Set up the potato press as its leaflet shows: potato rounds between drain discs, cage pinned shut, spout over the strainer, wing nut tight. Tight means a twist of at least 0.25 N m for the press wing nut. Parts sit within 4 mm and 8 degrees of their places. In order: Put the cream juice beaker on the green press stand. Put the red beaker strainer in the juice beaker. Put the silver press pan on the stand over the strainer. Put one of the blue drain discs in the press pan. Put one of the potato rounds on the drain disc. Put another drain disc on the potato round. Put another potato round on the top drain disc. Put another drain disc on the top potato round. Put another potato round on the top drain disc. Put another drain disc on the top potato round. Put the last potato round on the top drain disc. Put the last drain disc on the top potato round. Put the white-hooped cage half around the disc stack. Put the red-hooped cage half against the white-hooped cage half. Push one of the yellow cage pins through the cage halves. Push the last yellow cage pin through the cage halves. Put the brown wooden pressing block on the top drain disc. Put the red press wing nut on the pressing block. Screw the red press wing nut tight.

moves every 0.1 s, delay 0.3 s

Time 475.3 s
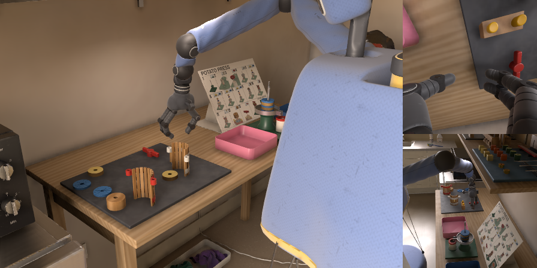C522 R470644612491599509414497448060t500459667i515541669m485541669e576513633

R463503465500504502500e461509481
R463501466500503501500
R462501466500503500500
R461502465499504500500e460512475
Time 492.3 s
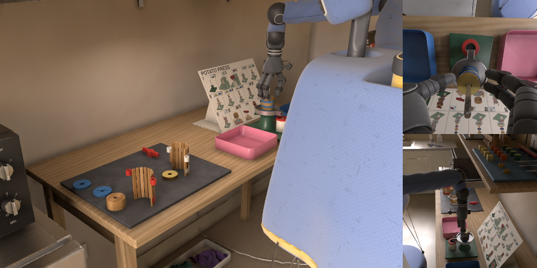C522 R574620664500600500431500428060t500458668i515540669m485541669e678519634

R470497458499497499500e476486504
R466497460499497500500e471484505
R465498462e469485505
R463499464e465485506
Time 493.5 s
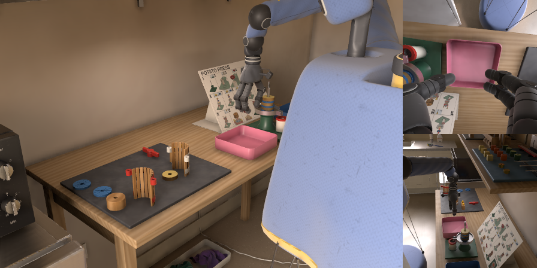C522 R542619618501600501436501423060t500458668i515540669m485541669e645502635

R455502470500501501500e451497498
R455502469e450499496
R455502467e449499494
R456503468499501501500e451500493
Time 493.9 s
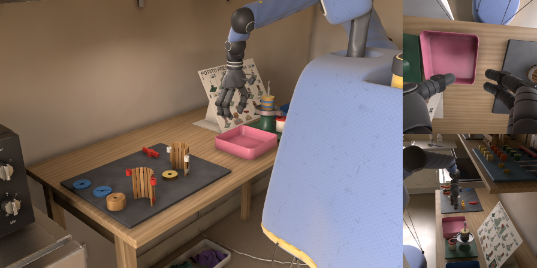C522 R525621606501600501435501424060t500458668i515540669m485541669e623498634

R456503470e453501492
R456502470e453503490
R457502469e453504488
R457501469500501501500e454504486
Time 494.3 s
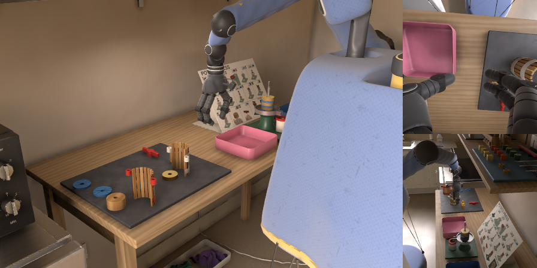C522 R506622593501600501434501425060t500458668i515540669m485541669e601496630

R456501469e454504484
R455502470e454506483
R454503470500501501500e454507481
R455505470e454509480
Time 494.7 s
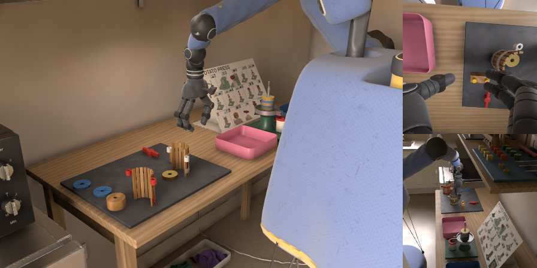C522 R488624581501600500433501425060t500458668i515540669m485541669e580496624

R456506470e456510479
R457507470500501501500e457511478
R457509471e458513477
R457510471500501501500e458514476
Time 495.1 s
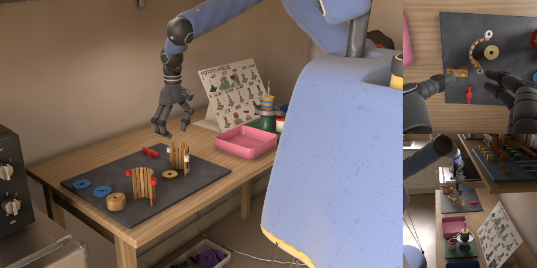C522 R470625569501600500432501426060t500458668i515540669m485541669e561498615

R457510471500501501500e459515474
R459510470e461516474
R460512470500501501500e462517472
R461512469
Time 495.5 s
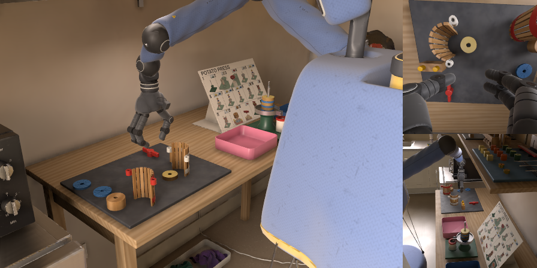C522 R452629557501600500432501427060t500458668i515540669m485541669e542503604

R463514467
R466515464
R469516463e468518468
R474517464e471517469
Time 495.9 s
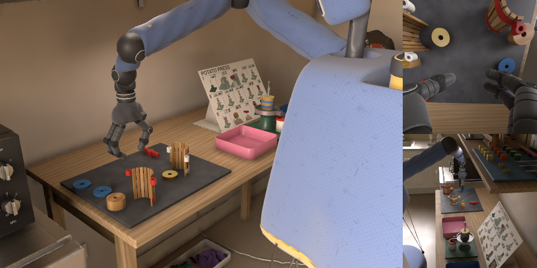C522 R435634545501600500430501428060t500458668i515540669m485541669e527509591

R478516467e475517473
R484513475e482515481
R490510483
R496505491
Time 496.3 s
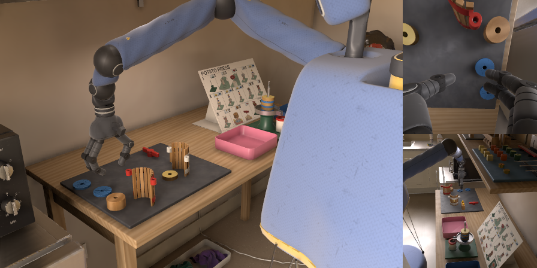C522 R422641530501600500431501428060t500458668i515540669m485541669e513516578

hold
R501498499
hold
hold
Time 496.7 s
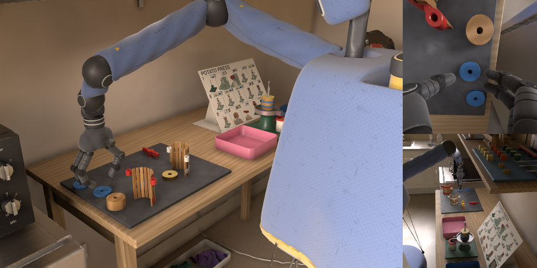C522 R417646522501600500430501428060t500458668i515540669m485541669e508520571

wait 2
R501499500
R501499501
hold
R501499501
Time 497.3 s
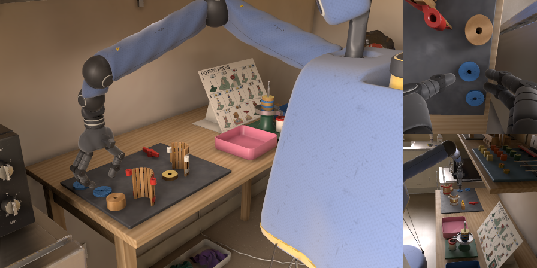C522 R417646522500600500431500428060t500458668i515540669m485541669e508520571

hold
hold
R502501499
R502504499
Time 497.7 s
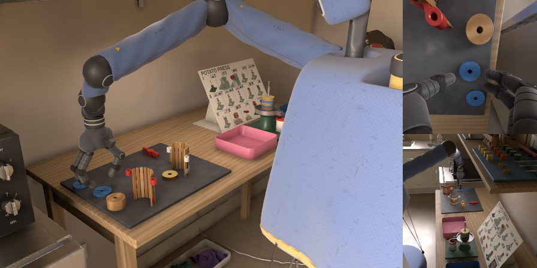C522 R417646522500600500431500428060t500458668i515540669m485541669e508520572

R501507499
R501509499500501500500
R501511500
R502513500
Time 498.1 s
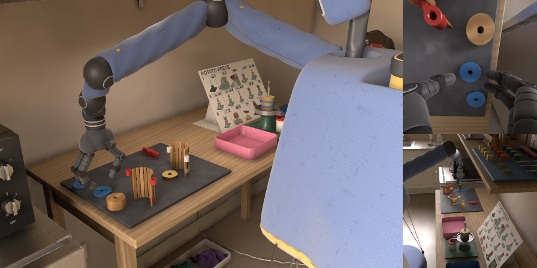C522 R417648522500600500431500428060t500458668i515540669m485541669e508521572

R502512500
R503510500
R503507500
R502505500
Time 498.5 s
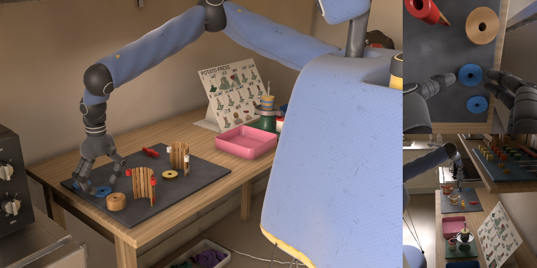C522 R417653522501600500430500429060t500458668i515540669m485541669e506524573

hold
hold
hold
R500502500t500504495i500495493m500495493
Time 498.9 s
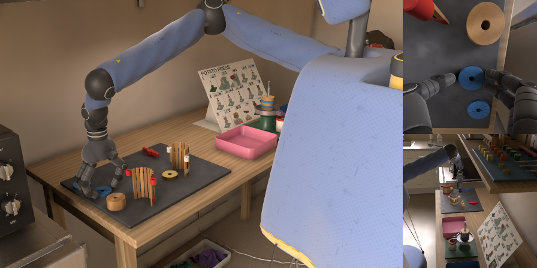C522 R418656523501600500430500429060t500458667i515540669m485541669e506526574

R499504500t500504493
Rt500504494i500495493m500495493
R500501499t500502496i500496496m500496496
Ri500496498m500496498
Rt500502498i500496499m500496499
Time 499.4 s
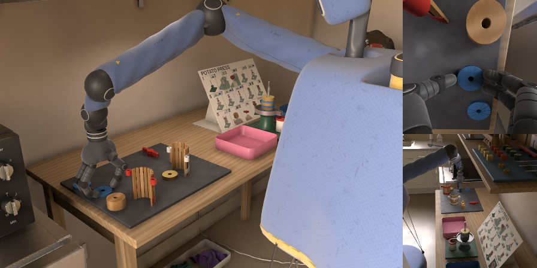C522 R417657523501600500430500429051t500462662i515535663m485536663e505527573

Rt500498504i500499500m500499500
Rt500500504i500499499m500499499
Rt500502504i500498499m500498499
Rt500503501
